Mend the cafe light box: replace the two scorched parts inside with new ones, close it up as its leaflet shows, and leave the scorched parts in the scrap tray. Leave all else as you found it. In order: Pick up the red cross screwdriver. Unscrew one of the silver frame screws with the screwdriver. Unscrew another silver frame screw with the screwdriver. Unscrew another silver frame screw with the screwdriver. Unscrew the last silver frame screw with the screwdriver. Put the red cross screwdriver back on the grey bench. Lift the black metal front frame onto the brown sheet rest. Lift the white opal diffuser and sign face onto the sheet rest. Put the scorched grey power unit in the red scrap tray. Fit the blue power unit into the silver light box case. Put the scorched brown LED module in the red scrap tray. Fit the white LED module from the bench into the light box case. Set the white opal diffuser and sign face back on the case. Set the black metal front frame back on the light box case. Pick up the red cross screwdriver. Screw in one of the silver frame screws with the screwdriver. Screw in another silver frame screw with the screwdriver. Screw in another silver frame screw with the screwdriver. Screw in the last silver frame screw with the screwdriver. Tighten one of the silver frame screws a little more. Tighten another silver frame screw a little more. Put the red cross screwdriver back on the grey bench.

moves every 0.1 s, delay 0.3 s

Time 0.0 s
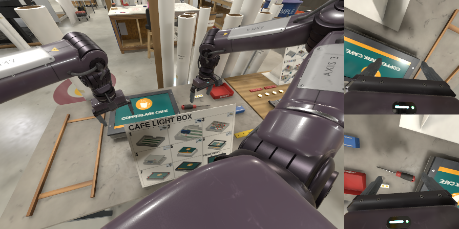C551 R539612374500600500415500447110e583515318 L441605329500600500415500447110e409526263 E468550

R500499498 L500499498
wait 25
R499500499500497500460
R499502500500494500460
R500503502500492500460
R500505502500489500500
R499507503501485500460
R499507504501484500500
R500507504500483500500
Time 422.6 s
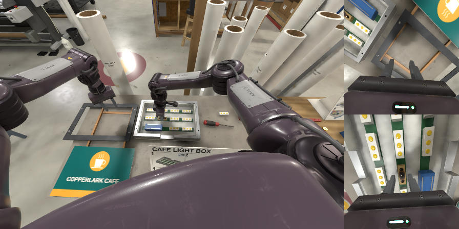C558 R483667351500600500496500400034e545566326 L411639349505599491414500448042e406548284 E483557

hold
hold
R501499499500500500466
hold
hold
hold
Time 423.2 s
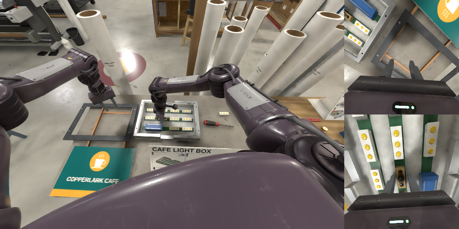C558 R483671351500600500496500400034e544567326 L411639349505599491414500448042e406548284 E483557

hold
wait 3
R501498498
R501497498
R501496498
R501495498
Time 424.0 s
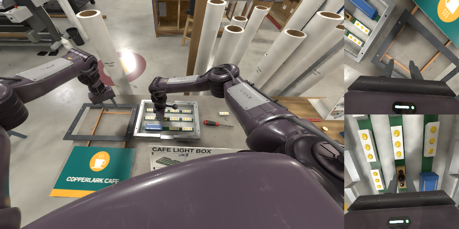C558 R483671351500600500496500400021e544567326 L411639349505599491414500448042e406548284 E483557

R501494498
R501494498
R501494499
R501494500
hold
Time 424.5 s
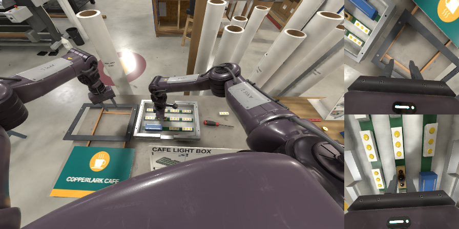C558 R483669350500600500496500400021e545566326 L411639349505599491414500448042e406548284 E483557

hold
hold
R500495498
R500490498
R501484499
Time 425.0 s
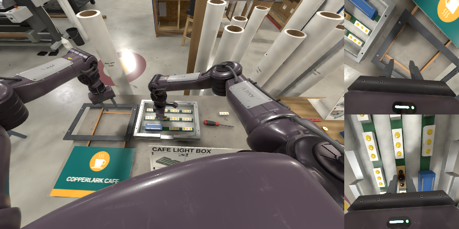C558 R483668351500600500496500400021e545566326 L411639349505599491414500448042e406548284 E483557

R504480500e503487503
R513476501
R523475502
R534480503
R542488504
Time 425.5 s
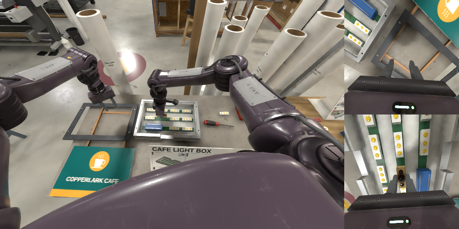C558 R485658351500600500496500400021e549559328 L412638349505599491414500448042e406547284 E483557

R546493506
R547494507
R547495506e534493492
R546495505
R544496505
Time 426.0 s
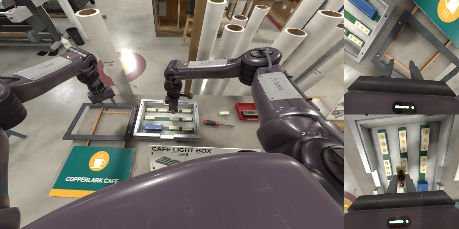C558 R507651354500600500496500400021e570554326 L411638349505599491414500448042e405547284 E483557

R544497505500499500500
R544497506
R545497506
R545497506e522495487
R545497506
